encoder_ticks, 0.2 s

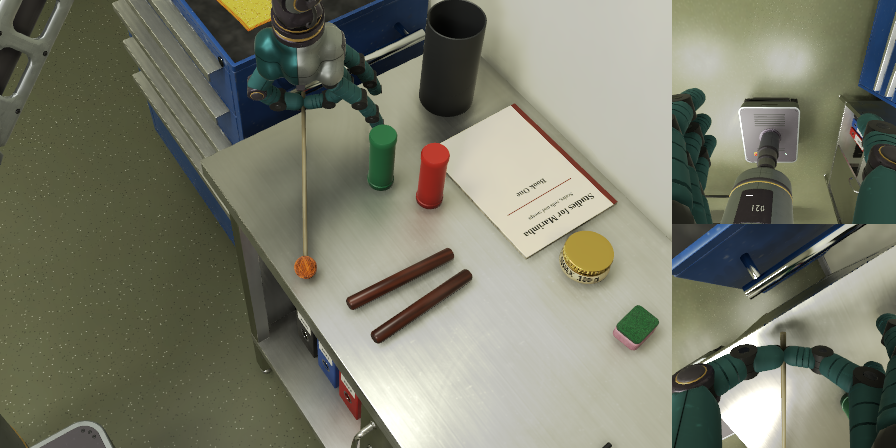R joints 52 31 -23 100 27 26 28, 312 -852 417, 15 -9 -98, -51 -86 0, 0, tips 0 -15 208, 37 132 229, 0 11 211, -37 132 228. L joints -34 48 -9 80 -13 62 124, 699 -127 653, 0 0 -100, 0 -100 0, 202, tips 0 120 232, 37 -117 234, 0 -117 234, -37 -117 234. Torso joints 230. Camera -630 -329 1605, 48 -30 -83, -54 -84 -1
2640,2404,1781,3181,2360,2345,2364,0,0,-15,208,37,132,229,0,11,211,-37,132,228,1662,2590,1947,2962,1905,2757,3462,202,0,120,232,37,-117,234,0,-117,234,-37,-117,234,230

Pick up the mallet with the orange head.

2641,2387,1782,3188,2360,2353,2360,0,0,-3,200,37,128,231,0,-9,198,-37,128,230,1661,2590,1947,2963,1905,2756,3462,202,0,120,232,37,-117,234,0,-117,234,-37,-117,234,230
